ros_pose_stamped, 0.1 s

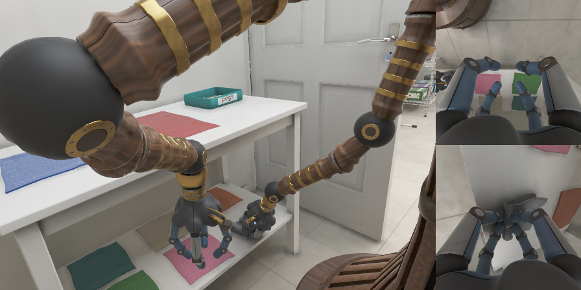R 604 -50 276, 48 -1 -88, 61 -72 34, 21, tips 0 -21 177, 18 2 175, 1 19 176, -19 -3 177. L 387 375 565, 0 0 -100, -70 71 0, 54, tips 0 37 179, 37 0 179, 0 -37 179, -37 0 179. Camera -125 718 1107, 71 -60 -36, -67 -74 -9
right_pose: {position: {x: 0.6038, y: -0.0502, z: 0.2760}, orientation: {x: 0.898, y: 0.363, z: 0.228, w: 0.096}}
right_gripper: {position: 0.0206}
right_thumb: {thumb_x: 0.0000, thumb_y: -0.0208, thumb_z: 0.1771}
right_index: {index_x: 0.0181, index_y: 0.0017, index_z: 0.1752}
right_middle: {middle_x: 0.0014, middle_y: 0.0194, middle_z: 0.1759}
right_ring: {ring_x: -0.0187, ring_y: -0.0027, ring_z: 0.1766}
left_pose: {position: {x: 0.3869, y: 0.3750, z: 0.5652}, orientation: {x: -0.379, y: 0.925, z: -0.001, w: 0.002}}
left_gripper: {position: 0.0544}
left_thumb: {thumb_x: 0.0000, thumb_y: 0.0367, thumb_z: 0.1786}
left_index: {index_x: 0.0372, index_y: 0.0002, index_z: 0.1790}
left_middle: {middle_x: 0.0002, middle_y: -0.0373, middle_z: 0.1787}
left_ring: {ring_x: -0.0370, ring_y: -0.0002, ring_z: 0.1789}

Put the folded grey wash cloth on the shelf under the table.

right_pose: {position: {x: 0.6013, y: -0.0504, z: 0.2746}, orientation: {x: 0.905, y: 0.366, z: 0.201, w: 0.084}}
right_gripper: {position: 0.0374}
right_thumb: {thumb_x: 0.0000, thumb_y: -0.0278, thumb_z: 0.1791}
right_index: {index_x: 0.0271, index_y: -0.0003, index_z: 0.1792}
right_middle: {middle_x: -0.0006, middle_y: 0.0274, middle_z: 0.1789}
right_ring: {ring_x: -0.0277, ring_y: 0.0003, ring_z: 0.1786}
left_pose: {position: {x: 0.3870, y: 0.3751, z: 0.5652}, orientation: {x: -0.379, y: 0.925, z: -0.001, w: 0.002}}
left_gripper: {position: 0.0543}
left_thumb: {thumb_x: 0.0000, thumb_y: 0.0366, thumb_z: 0.1786}
left_index: {index_x: 0.0373, index_y: 0.0003, index_z: 0.1789}
left_middle: {middle_x: 0.0003, middle_y: -0.0373, middle_z: 0.1786}
left_ring: {ring_x: -0.0372, ring_y: -0.0004, ring_z: 0.1792}
